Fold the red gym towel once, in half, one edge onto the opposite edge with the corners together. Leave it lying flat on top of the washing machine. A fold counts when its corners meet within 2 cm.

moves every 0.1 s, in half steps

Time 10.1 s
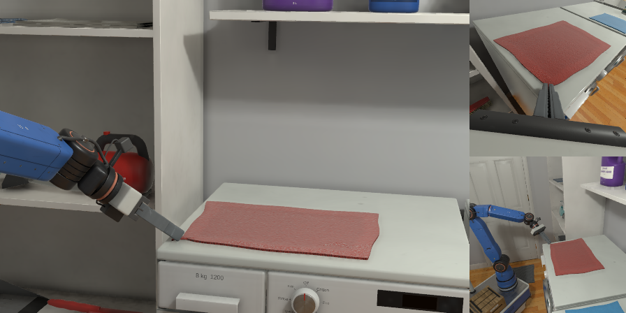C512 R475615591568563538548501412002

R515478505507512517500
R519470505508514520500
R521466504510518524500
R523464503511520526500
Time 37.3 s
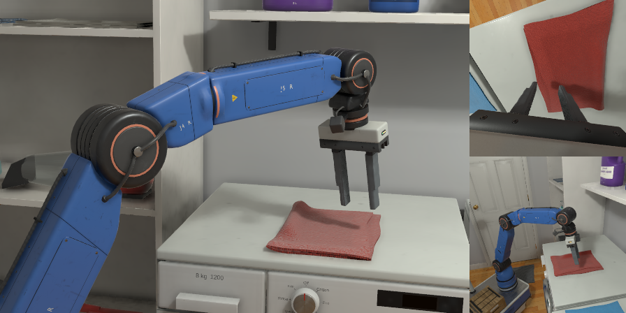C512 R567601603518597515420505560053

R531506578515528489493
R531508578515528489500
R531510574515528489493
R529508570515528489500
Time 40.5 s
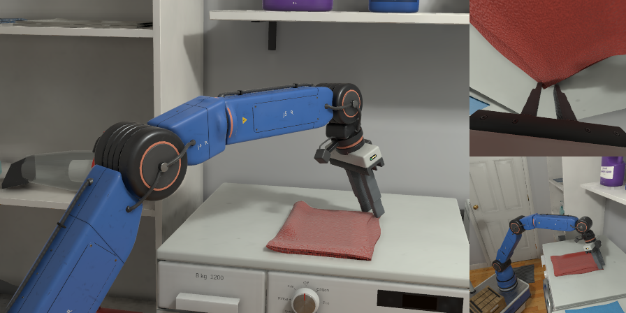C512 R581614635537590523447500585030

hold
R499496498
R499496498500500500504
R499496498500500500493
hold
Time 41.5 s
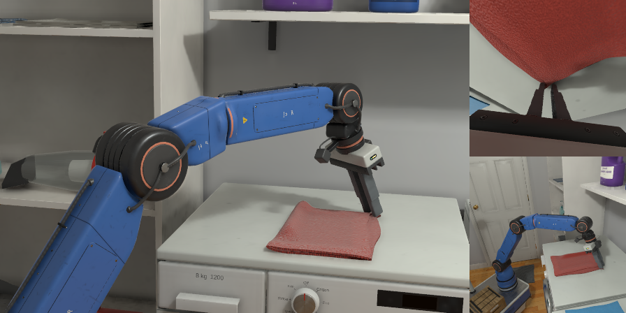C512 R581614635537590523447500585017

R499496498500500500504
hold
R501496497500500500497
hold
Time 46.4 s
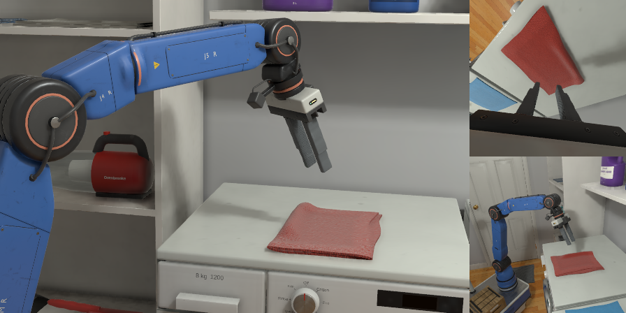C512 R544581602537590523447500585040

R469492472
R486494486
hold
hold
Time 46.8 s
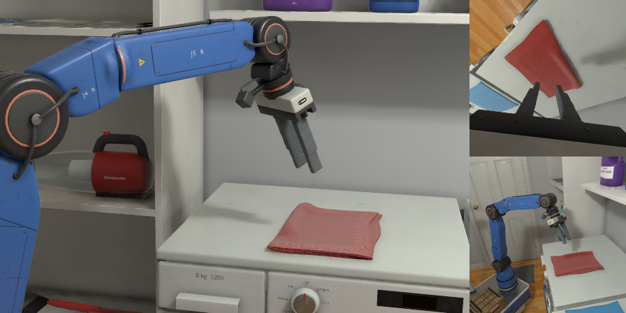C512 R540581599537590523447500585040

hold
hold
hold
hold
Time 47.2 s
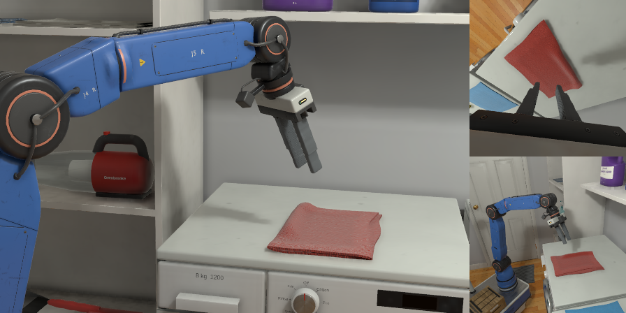C512 R539581599537590523447500585040

hold
hold
hold
hold
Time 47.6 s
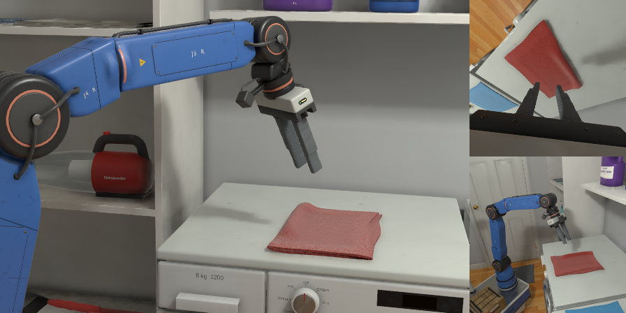C512 R540581599537590523447500585040

done
